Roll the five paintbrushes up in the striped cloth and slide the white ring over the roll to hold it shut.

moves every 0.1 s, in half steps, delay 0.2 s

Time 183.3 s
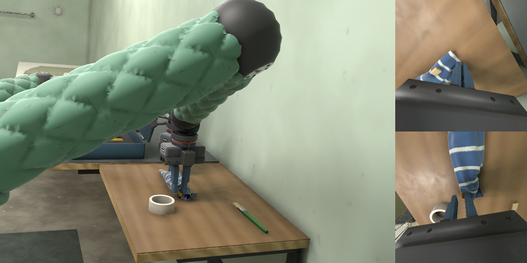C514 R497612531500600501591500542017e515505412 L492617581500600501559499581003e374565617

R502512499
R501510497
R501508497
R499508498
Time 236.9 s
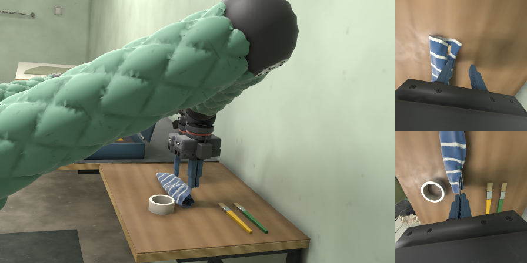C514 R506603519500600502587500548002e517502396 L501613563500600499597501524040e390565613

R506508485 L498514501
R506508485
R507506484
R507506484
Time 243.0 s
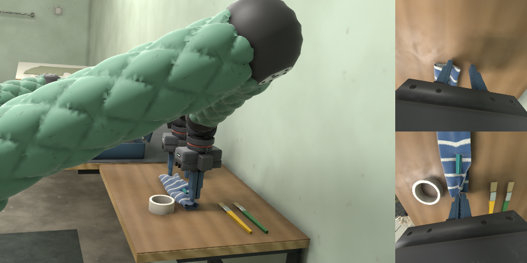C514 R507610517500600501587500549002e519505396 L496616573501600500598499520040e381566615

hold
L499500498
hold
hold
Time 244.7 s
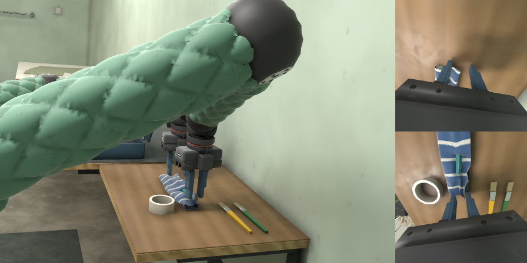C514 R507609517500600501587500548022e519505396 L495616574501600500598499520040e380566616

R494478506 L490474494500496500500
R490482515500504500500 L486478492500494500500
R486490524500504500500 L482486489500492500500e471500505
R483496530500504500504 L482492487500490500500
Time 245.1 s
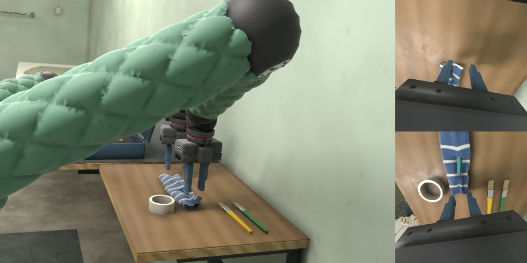C514 R507605517500600502588499547028e518502395 L494611574501600500598499521040e379564616

R481498531500504500500 L483494486500490500500
R483496528500506500500 L485494485500492500500
R488498516 L491496489
R493500508 L495498491500498500500
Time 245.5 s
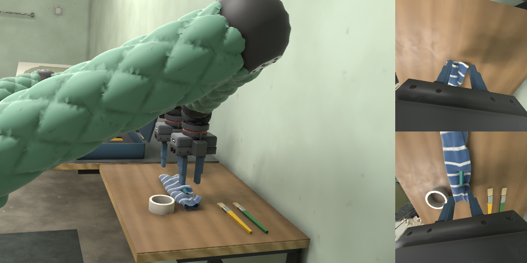C514 R503603525500600501590500543032e516502402 L490608572501600500596499528040e376563616

hold
hold
hold
R500506500500502500503 L503504494
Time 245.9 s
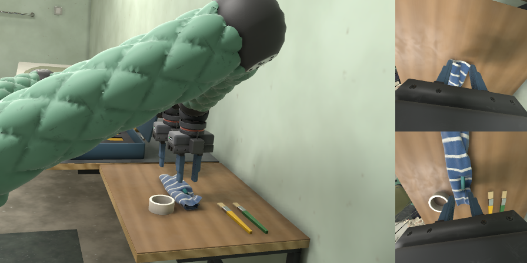C514 R502603527500600501591500542032e515502405 L489608571501600500595499530040e376563616

R500512504500504500496 L507508492
R500522509500506500500 L511514491
R500526512500508500500 L514518492
R500526512502508499496 L514520492
R500526509502506499500 L511518491
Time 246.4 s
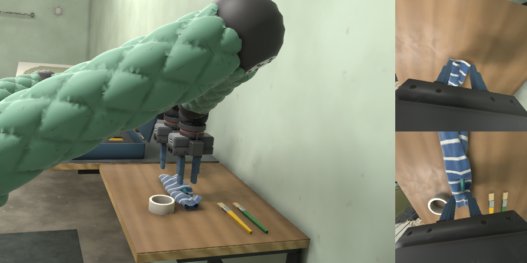C514 R502604528500600501591500540028e515503407 L490609571501600500595499530040e377563616

R500522504500502500497 L508516493
R500518500500500500500 L504514495
R499516498 L500514496
R499514498 L500512496
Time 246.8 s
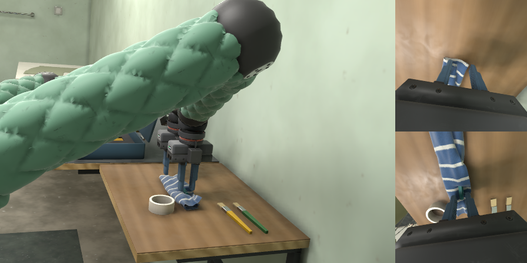C514 R502610531500600501593500536021e515505411 L493614569501600500595499530040e380565616

R501510497 L500510496
R501506497 L501508497
hold
hold
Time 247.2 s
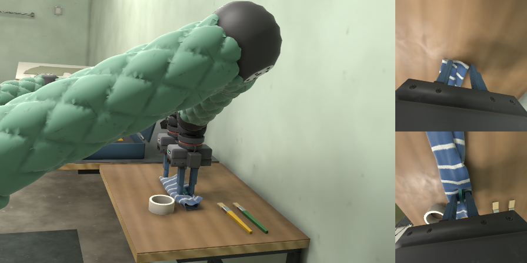C514 R502613532500600501593500536021e515506412 L493616569501600500595499530040e380566616

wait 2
R501502497500500500497
L498502497
hold
R500500496 L499502498
hold
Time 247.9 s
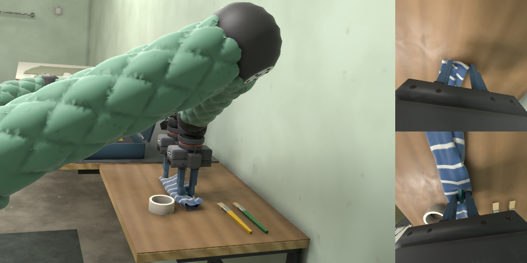C514 R502614532500600501593500536018e515507412 L493617569501600500595499530040e380566616

hold
R501500497500500500497
L501504497
R502500499500500500497
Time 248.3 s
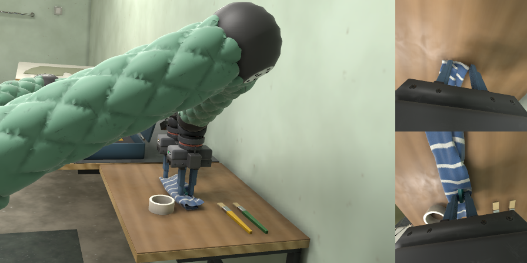C514 R502614531500600501593500536015e515507412 L493617570501600500595499530040e379566616

L501504497
hold
hold
hold
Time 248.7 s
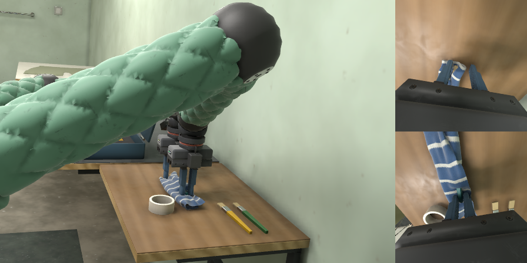C514 R502614532500600501593500536012e515507412 L493617570501600500595499530040e380566616

R500502496502500499497
hold
R501500497500500500500
R499500498
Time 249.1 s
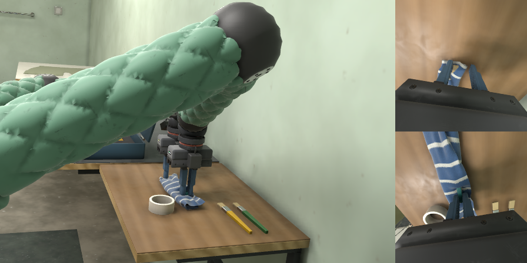C514 R502614532500600502593499536009e515507412 L493617570501600500595499530040e380566616

hold
hold
hold
hold
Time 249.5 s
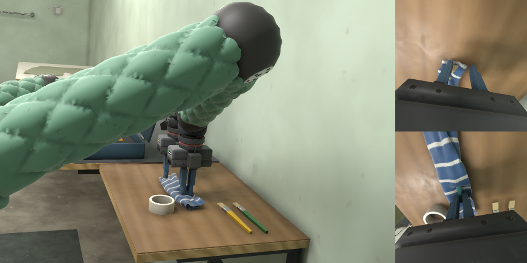C514 R502614532500600501593500536009e515507412 L493617570501600500595499530040e380566616

R502498495
R502496495
R502496492
R502496487
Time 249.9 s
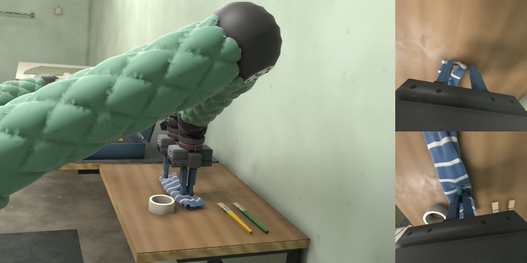C514 R502613532500600501593500536009e515507412 L493617570501600500595499530040e380566616

R505498484500500500497
R505500481500500500508
R504500479
R503498477500500500508
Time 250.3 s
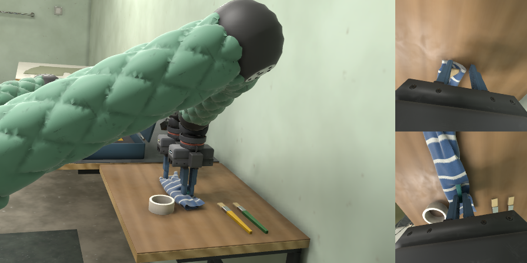C514 R503612530500600501593499536009e516506410 L493617570501600500595499530040e380566616

R503498477
R504500479
R504500479
R504500479
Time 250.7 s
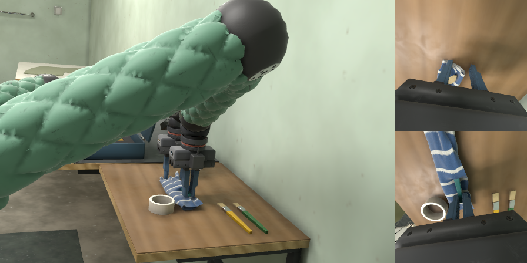C514 R504612526500600502594499535009e516505406 L493617570501600500595499530040e380566616

R504500479
R504500479
R505498481
R504498486
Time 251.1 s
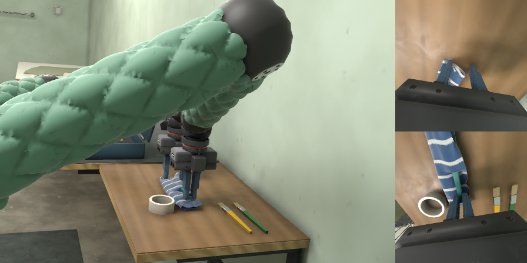C514 R505612522500600502594499535009e517504403 L493617570501600500595499530040e380566616

R501500490
hold
hold
hold
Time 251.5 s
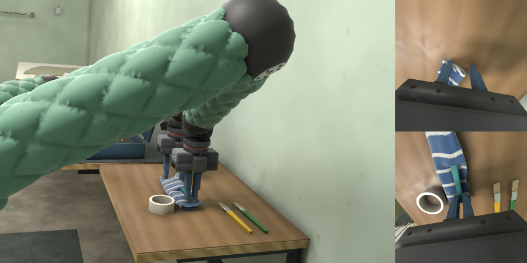C514 R505612520500600501594500535009e517504400 L493617570501600500595499530040e380566616

hold
hold
hold
hold
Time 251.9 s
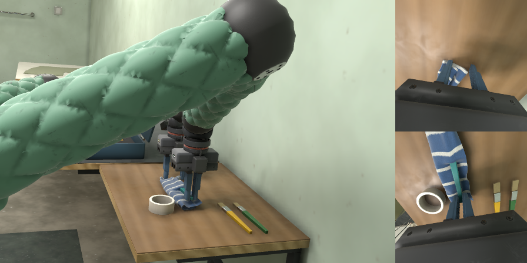C514 R505612520500600501594500535009e517504400 L493617570501600500595499530040e380566616

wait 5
R503500494
R505500488
R506498483
R506498478
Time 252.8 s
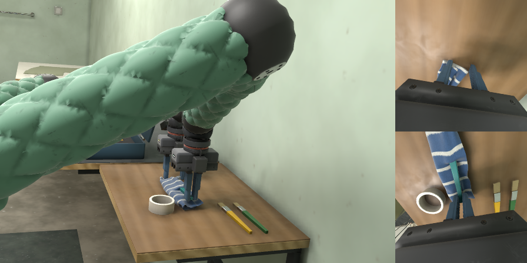C514 R505612519500600501594500535009e517504400 L493617570501600500595499530040e380566616

R507498476
R507498476
R507498476
R507500476
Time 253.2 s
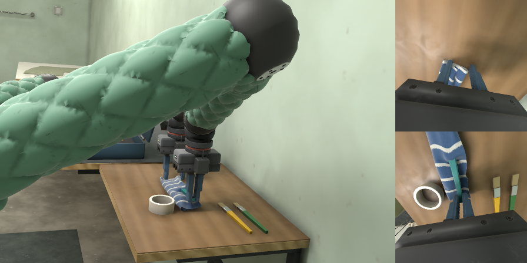C514 R507611516500600502594499535009e518504396 L493617570501600500595499530040e380566616

R509500475
R507500476
R507500476
R507498476
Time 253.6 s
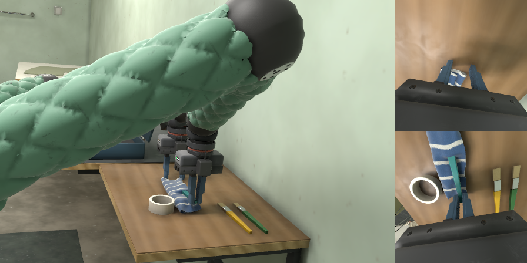C514 R508611512500600502594499535009e519503392 L493617570501600500595499530040e380567616

R507498476
R506498478
R506498478
R507498476e497502527
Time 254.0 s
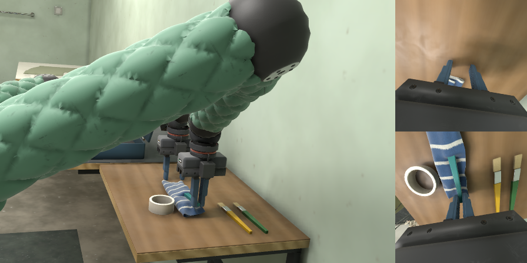C514 R510610507500600501594500535009e519503387 L493617570501600500595499530040e379567616

R509498475e499502526
R507498476e500504525
R509498475e500506525
R509498475
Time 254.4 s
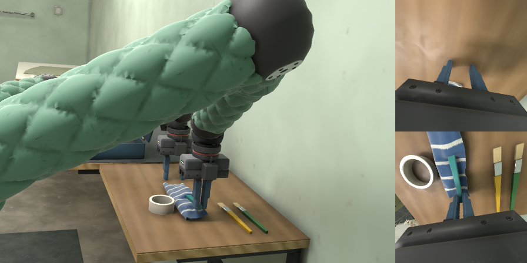C514 R511610503500600501594500535009e519502383 L493617570501600500595499530040e379567616

R507498476
R505498476
R506498478
R505498481
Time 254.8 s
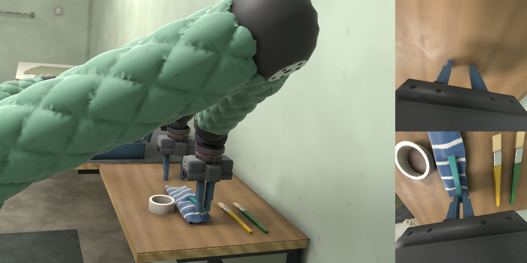C514 R513609498500600501594500535009e519501378 L493617570501600500595499530040e379567616

R505500484
R502500487
hold
hold
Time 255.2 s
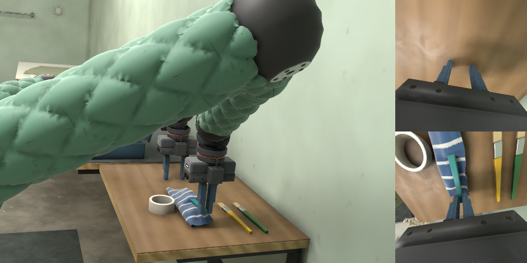C514 R514609494500600501594500535009e519501374 L493617570501600500595499530040e379567616

hold
hold
L499492494
L500484491500498500504
R500500496e501506547 L503474485e494494501
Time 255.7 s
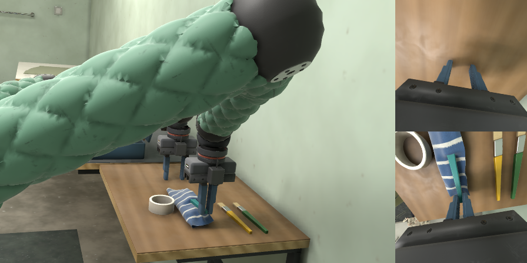C514 R514609494500600501594500535009e519501374 L493617570501600500595499530040e379567616

Re500504546 L507468476500500500505
L513468461
L516474450501500502504
L516480447
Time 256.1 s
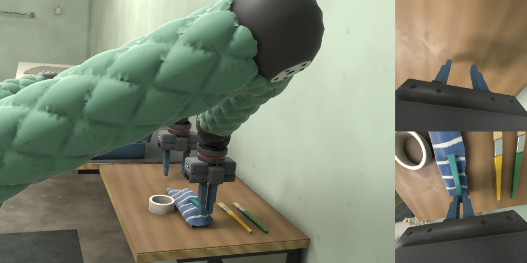C514 R514609494500600501594500535009e519501374 L494612567501600500595499531045e381564615

L515484448
L511488457
L505492472
L501494486
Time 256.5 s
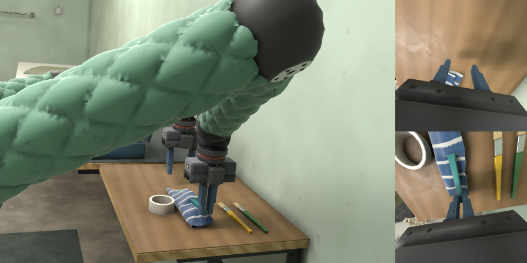C514 R514609494500600501594500535009e519501374 L497608557500600501595499531049e389562613

L501498493499500498504
hold
hold
L501500497500500500497
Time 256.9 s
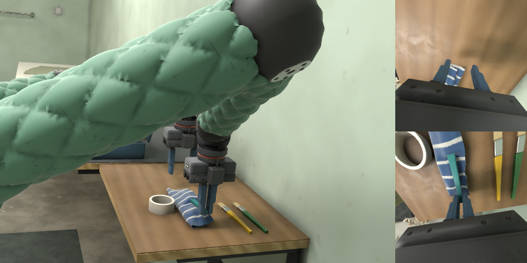C514 R514609494500600501594500535009e519501374 L498606553501600501595499531050e392562612

hold
hold
L498500497500500500496
hold
hold
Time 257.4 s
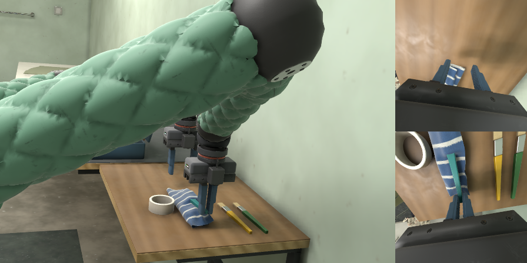C514 R514609493500600501594500535009e519501374 L498607553501600500595499531050e392562612

hold
L501504490502504499497
L501508481503506496505e482508505
L501512469502510495505
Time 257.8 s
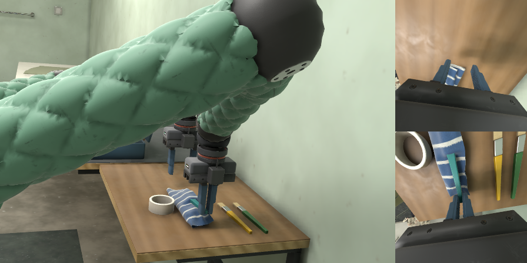C514 R514609494500600501594500535009e519501374 L498607553501600500595499531046e391562612

L503514464502512492505
L503518460501512490505
L502518462501512490505
L502518471502510492505
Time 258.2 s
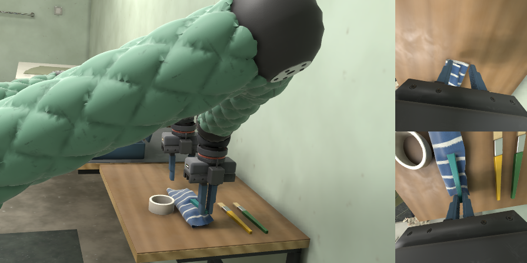C514 R514609493500600501594500535009e519501374 L498609548505600502597495524039e393562612

L501516481502506495505
L499514489500502500505
L499514494500502500500
L499514498
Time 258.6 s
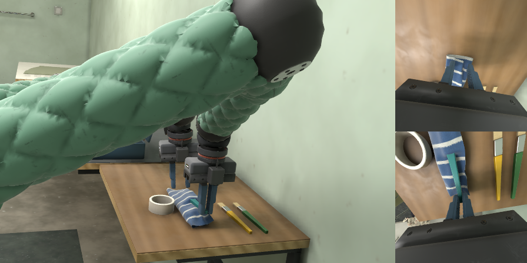C514 R514609494500600501594500535009e519501374 L498613543511599502598488517029e394564612

L499514498500500500500
L499510498
L498504497500500500497
L498504497
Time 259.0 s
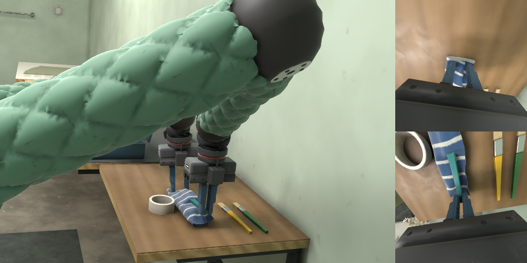C514 R514609494500600501594500535009e519501374 L498616542511599502598489517026e394566612

L498502497500500500496
L498502497
L497502495500500500496
L495502496
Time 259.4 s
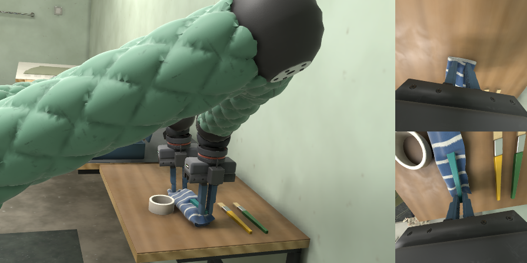C514 R514609494500600501594500535009e519501374 L498616542511599502598489517019e394566612

L495502496500500500496
L495502496
L495502496500500500497
hold
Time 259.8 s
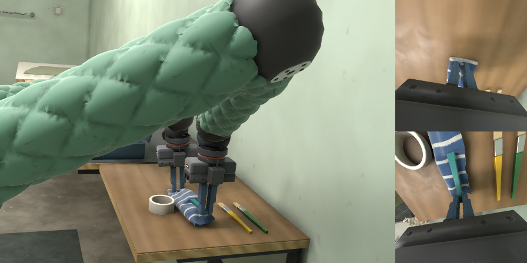C514 R514609494500600501594500535009e519501374 L497616542511599502598489517011e393566612

L496500497500500500497
L495500496
L495502496502500499505
hold
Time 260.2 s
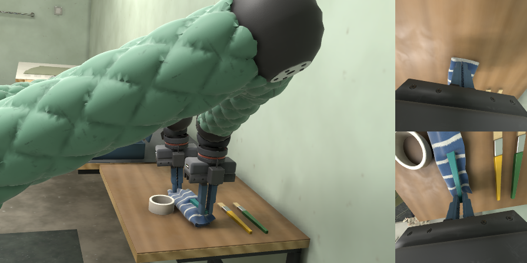C514 R514609494500600501594500535009e519501374 L496616542511599502598489517002e392566612

hold
L500502496501500502497
L498502497
hold
